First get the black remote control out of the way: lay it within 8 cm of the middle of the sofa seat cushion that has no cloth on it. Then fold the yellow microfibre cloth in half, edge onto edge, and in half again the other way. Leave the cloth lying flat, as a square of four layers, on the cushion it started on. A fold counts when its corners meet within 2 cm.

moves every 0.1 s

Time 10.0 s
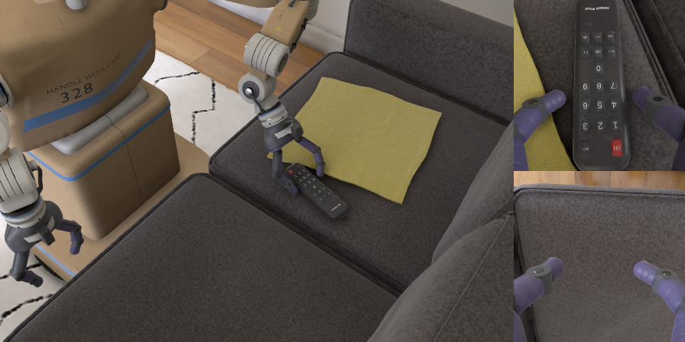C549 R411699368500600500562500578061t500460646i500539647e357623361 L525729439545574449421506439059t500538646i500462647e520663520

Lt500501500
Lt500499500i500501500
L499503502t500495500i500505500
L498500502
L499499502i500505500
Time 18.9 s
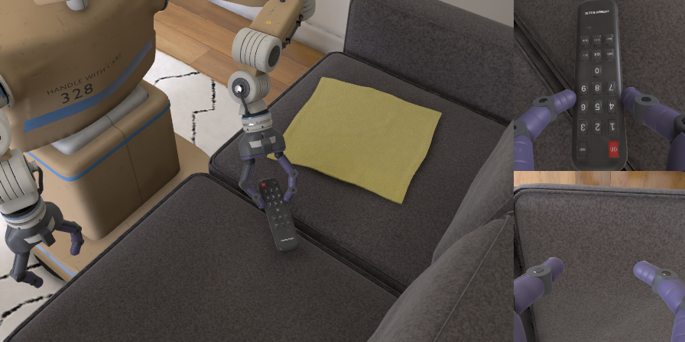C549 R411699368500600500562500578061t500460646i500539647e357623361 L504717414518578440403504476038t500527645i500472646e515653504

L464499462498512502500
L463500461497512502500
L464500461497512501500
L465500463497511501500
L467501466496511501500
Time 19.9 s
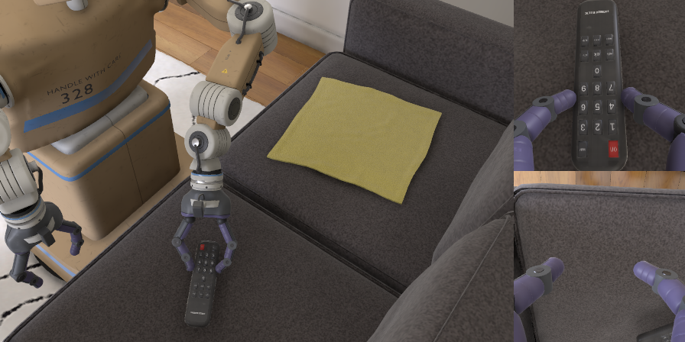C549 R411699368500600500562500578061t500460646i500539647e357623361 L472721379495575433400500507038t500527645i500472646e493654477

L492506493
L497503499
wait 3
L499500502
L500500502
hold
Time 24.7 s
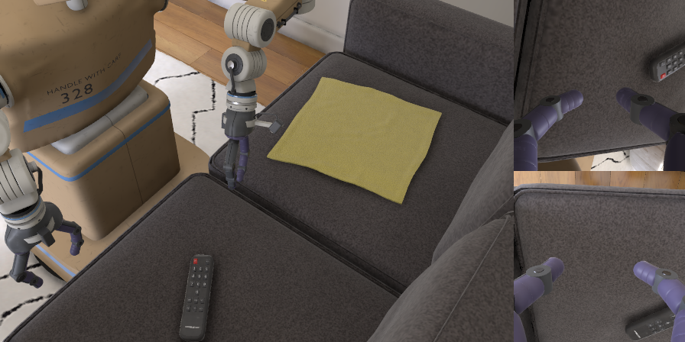C549 R411699368500600500562500578061t500460646i500539647e357623361 L488710425491587452477451416029t500523646i500478646e516649506

L514503531509473515500e507495520
L514503530509473515500e506492521
L514504530509473515500e505494520
L514504530509473514500e505499518
L514506530509473513500e504498518
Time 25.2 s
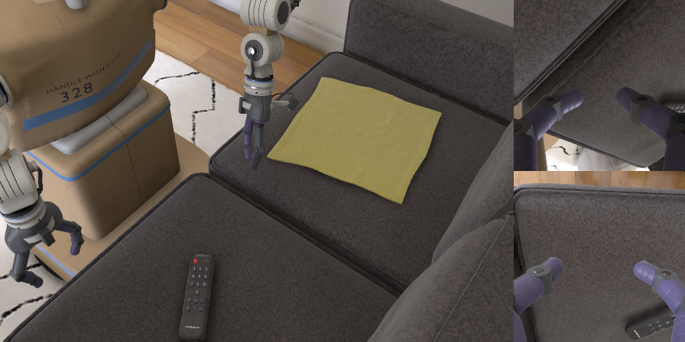C549 R411699368500600500562500578061t500460646i500539647e357623361 L496711441489591461531466411029t500523646i500477646e519645518

L515507531509472513500e504499518
L514504529509472512500e502497517
L513507529509473511500e502498514
L514508530509472511500e502499515
L514507529509473510500
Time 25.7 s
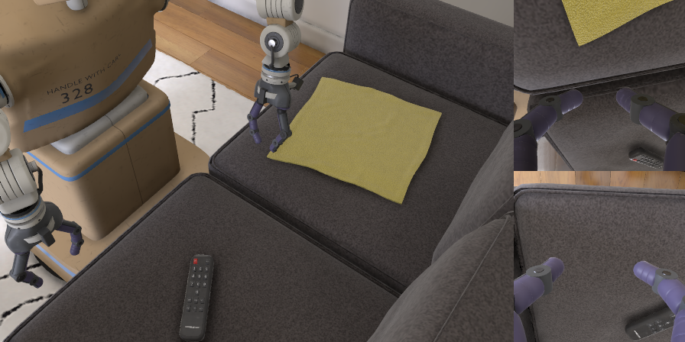C549 R411699368500600500562500578061t500460646i500539647e357623361 L504715456487594469576489436029t500523646i500477646e521643529

L512506526508476509500e502500510
L510506521507481506500e501498505
L505503513504488503500
hold
hold
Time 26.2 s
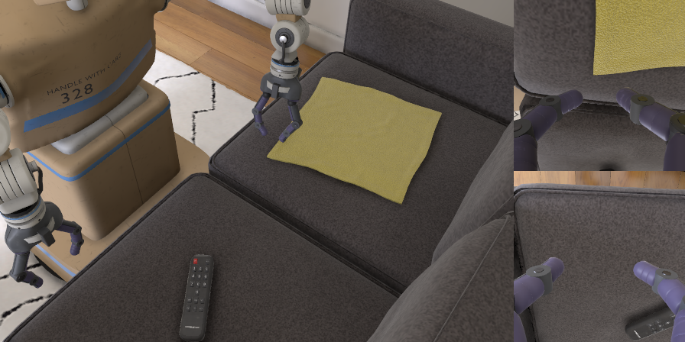C549 R411699368500600500562500578061t500460646i500539647e357623361 L507716463487596474589500455029t500523646i500477646e521642535

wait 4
L499501500
hold
hold
hold
L499510500
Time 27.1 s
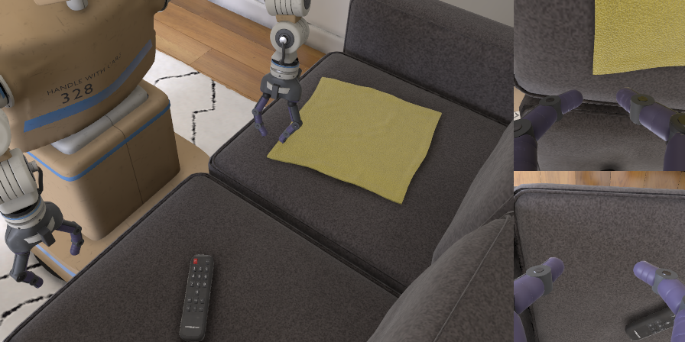C549 R411699368500600500562500578061t500460646i500539647e357623361 L507716462487596474589500454029t500523646i500477646e521642535

L499521498
L500525498
L500523498500500500500
L499519499
L499515500
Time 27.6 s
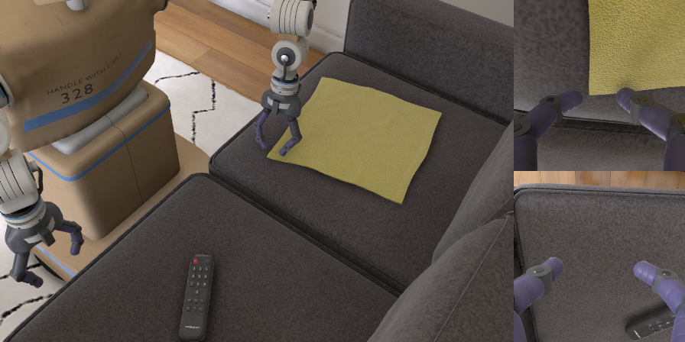C549 R411699368500600500562500578061t500460646i500539647e357623361 L508726461486596474589500454029t500523646i500477646e522649532

L499508501
hold
Lt500501501
hold
Lt500497501i500505500
hold
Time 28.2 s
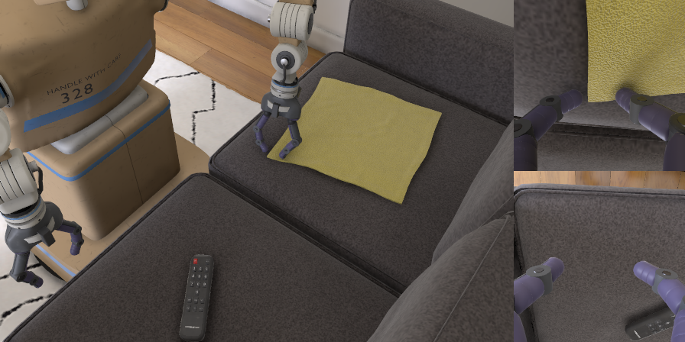C549 R411699368500600500562500578061t500460646i500539647e357623361 L508729461487596474589499454028t500522646i500478646e522650533

Lt500496500
Lt500495500i500505500
Lt500499500i500505500
hold
Li500505500
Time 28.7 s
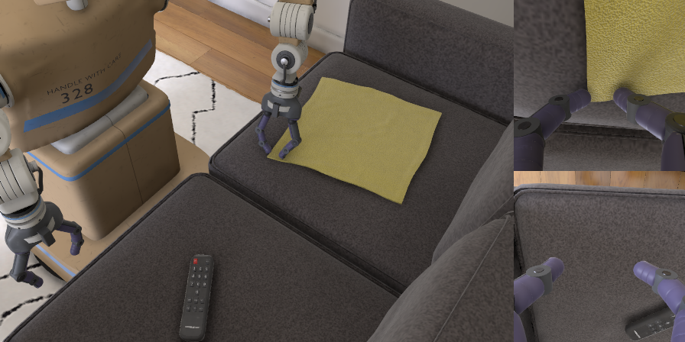C549 R411699368500600500562500578061t500460646i500539647e357623361 L508728461487596474589499454019t500521646i500485646e522649533

Li500505500
Li500505500
Li500505500
Li500505500
Li500505500
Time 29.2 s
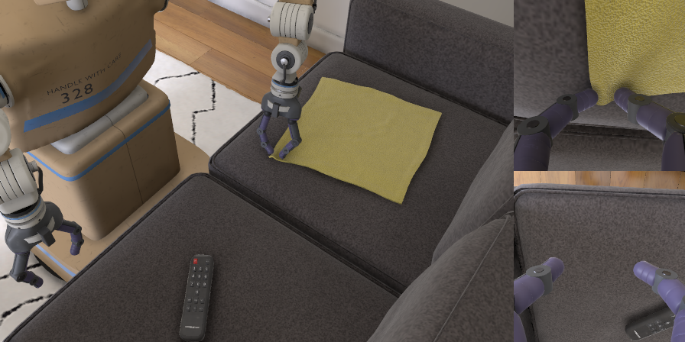C549 R411699368500600500562500578061t500460646i500539647e357623361 L508728461487596474589499454013t500521646i500492647e522650533

Li500505500
Li500505500
Li500505500
Lt500489497i500514493
Lt500479492i500526483
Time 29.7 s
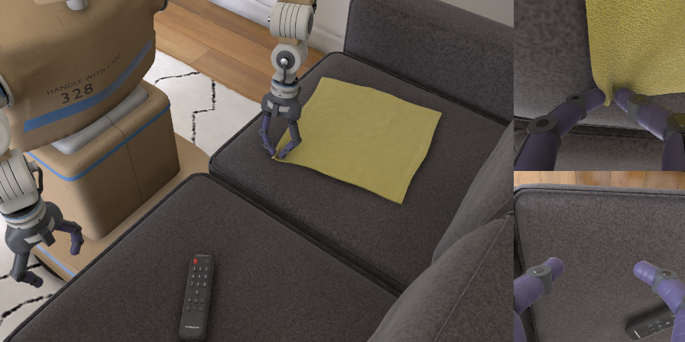C549 R411699368500600500562500578061t500460646i500539647e357623361 L508728461487596474589499454007t500521646i500498647e522650533

Lt500471486i500533474
Lt500473487
hold
Li500531476
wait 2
L502491499500500500500
L507480497499500500500
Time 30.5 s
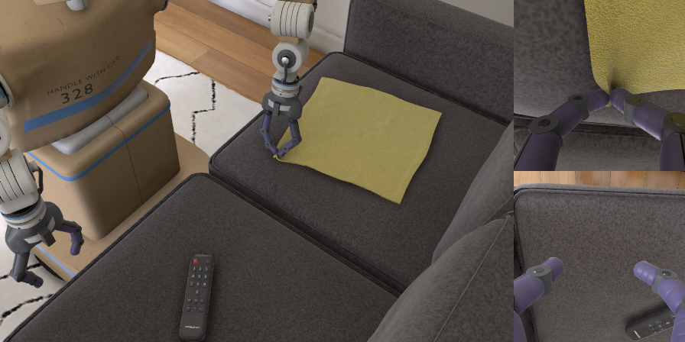C549 R411699368500600500562500578061t500460646i500539647e357623361 L508728461487596474589499454000t500517645i500501645e522649533

L513469494498500498500
L517463492498499497500
L522462488497499497500e497478490
L527466485496499496500
L533471483495499494500
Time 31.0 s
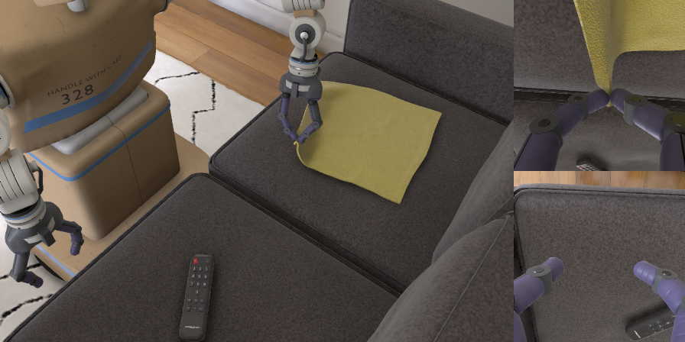C549 R411699368500600500562500578061t500460646i500539647e357624361 L520709454493595468589492456000t500517645i500501645e520639532

L537475481494499493500
L541484480494499493500
L543492479494498493500
L541503479494498492500
L539510480493498492500
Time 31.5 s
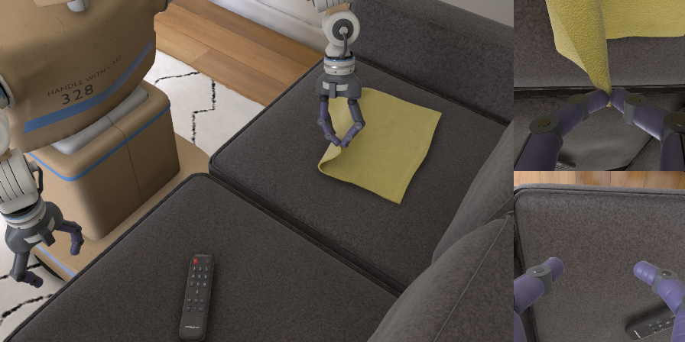C549 R411699368500600500562500578061t500460646i500539647e357623361 L542703443504591459588477459000t500517645i500501645e519637525

L537518482493498493500
L535522483494498493500
L532525484495499493500
L530524486495499494500
L523520489495499495500
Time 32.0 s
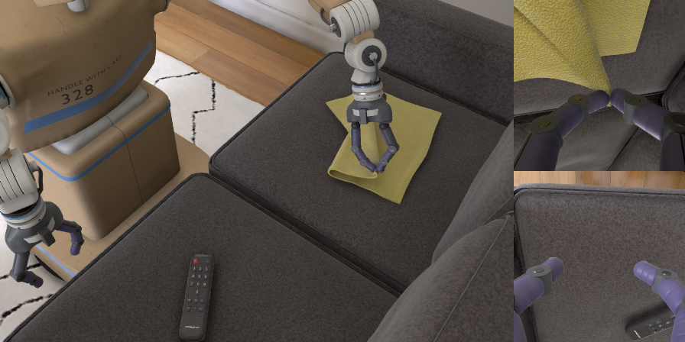C549 R411699368500600500562500578061t500460646i500539647e357623361 L559713434512587452587467463000t500517645i500501645e519645516

L516516492496499496500
L507510497
hold
L498501502
hold
hold
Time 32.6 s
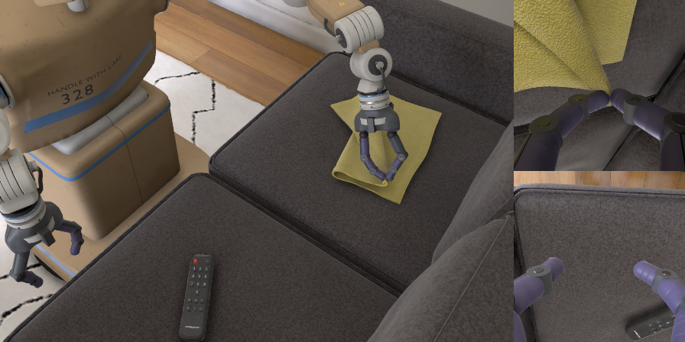C549 R411699368500600500562500578061t500460646i500539647e357623361 L564716431516584449586462464000t500517645i500502645e519648513

hold
L500507500
L504512498
L506516497500499499500
L505516498
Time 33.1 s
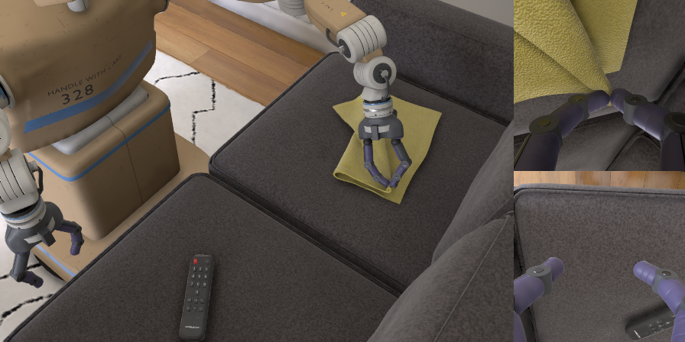C549 R411699368500600500562500578061t500460646i500539647e357623361 L567721430516584449586462465000t500517645i500502645e517651509

L504516499
L503513499
L500507501
hold
hold
hold
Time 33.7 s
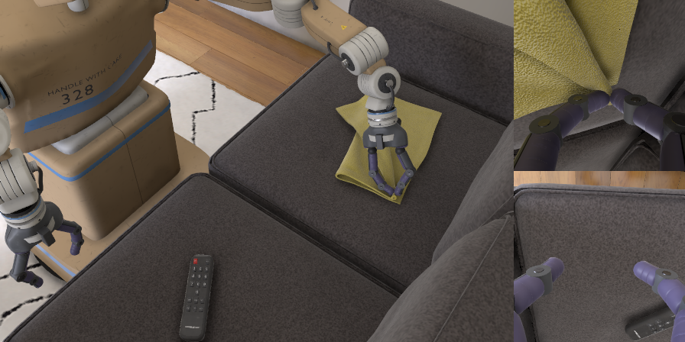C549 R411699368500600500562500578061t500460646i500539647e357623361 L569725428517584449586462465000t500517645i500502645e515655504

hold
L495500504
L496499503t500482492i500519486
L497499503500500501500t500495498i500496498
L497498503t500505501i500478502
L497498503t500507501i500476502
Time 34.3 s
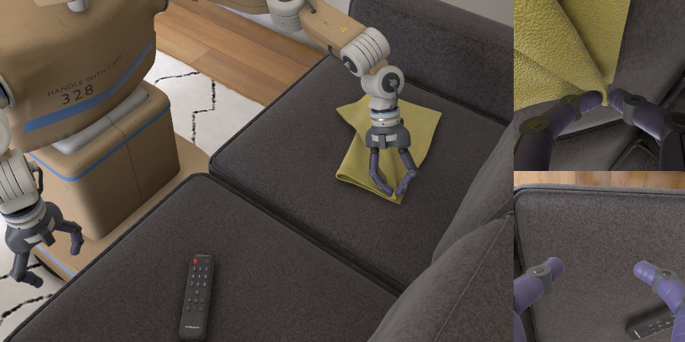C549 R411699368500600500562500578061t500460646i500539647e357623361 L570724428516585449586463465004t500516645i500495644e513655500

L497497504t500509501i500477502
L496498504t500504501i500490501e492507487
L496496504t500501500i500497500e493506489
L495491504i500501500e493505489
L495485504e494502490
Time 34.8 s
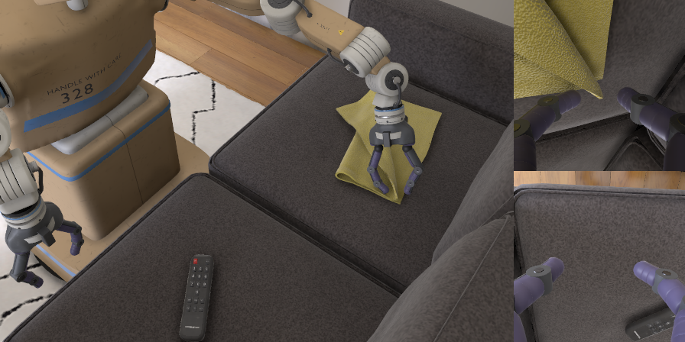C549 R411699368500600500562500578061t500460646i500539647e357623361 L572721427516585449586463465031t500524646i500476647e511655496

L495477504e494497491
L495475504e494496491
L495478504e494499491
L494484505e495502493
L494491505e497505495
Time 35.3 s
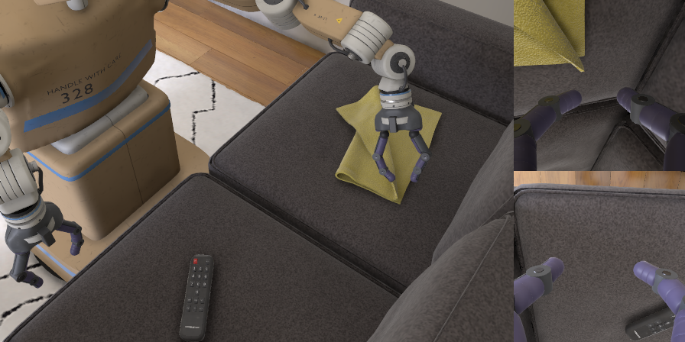C549 R411699368500600500562500578061t500460646i500539647e357623361 L573710426516585449586463465031t500524646i500476646e509650494

Le498508497
hold
hold
L491500515501497502500
L487501527502494504500
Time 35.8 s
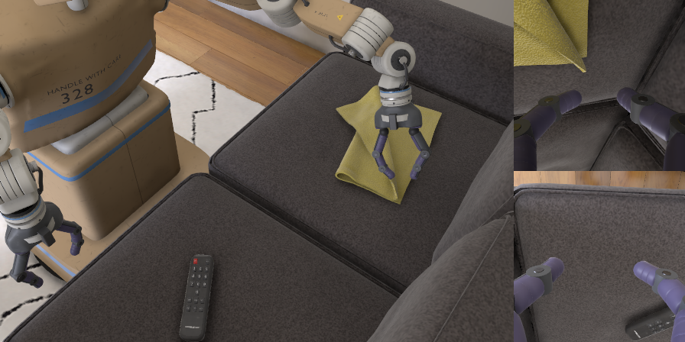C549 R411699368500600500562500578061t500460646i500539647e357623361 L573710429516585450587465467031t500524646i500476646e510649495

L483500539503491506500
L479500546505490508500
L478499551506489509500
L478501552506489509500
L479503552506488510500
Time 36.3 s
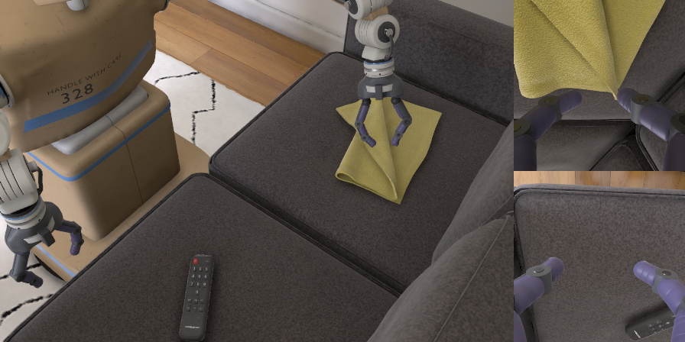C549 R411699368500600500562500578061t500460646i500539647e357623361 L565708451514590460596477482031t500524646i500476646e520643521

L480504551506488510500
L481506551507487509500e502495524
L482508551507487509500e499491523
L482509552507487509500e498489523
L482511551507487508500e496490521
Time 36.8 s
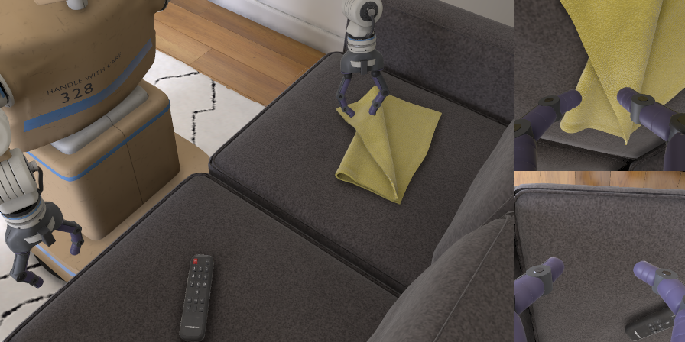C549 R411699368500600500562500578061t500460646i500539647e357623361 L557711477509596472600491503031t500524646i500476646e520640541

L482512548507487508500e497495518
L484511544507488507500e497496513
L487509536505491505500e498500509
L490507524504494503500e500502502
L494505513e502503496
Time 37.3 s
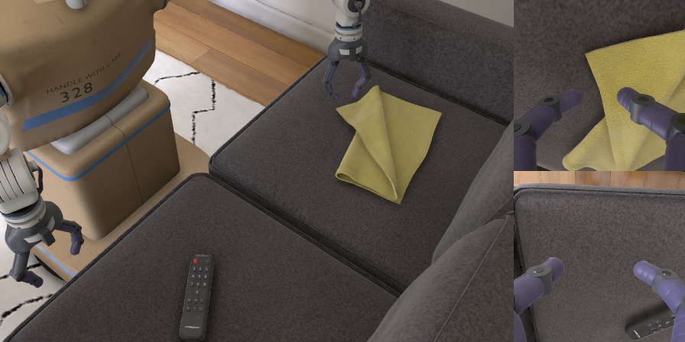C549 R411699368500600500562500578061t500460646i500539647e357623361 L551715495505598482598498519031t500524646i500476646e518638554

L497503505e503502491
L498500502500500501500e502498489
Le503500489
hold
L499500500
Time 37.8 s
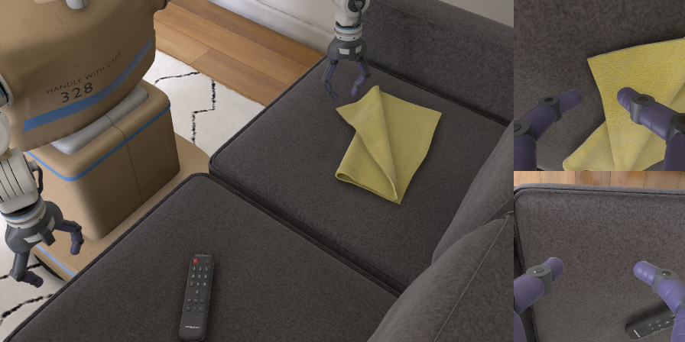C549 R411699368500600500562500578061t500460646i500539647e357623361 L551715496504598482598499519031t500524646i500476646e518638554

hold
L499502501
L499511501500499500500
L499520502
L500523502501499500500
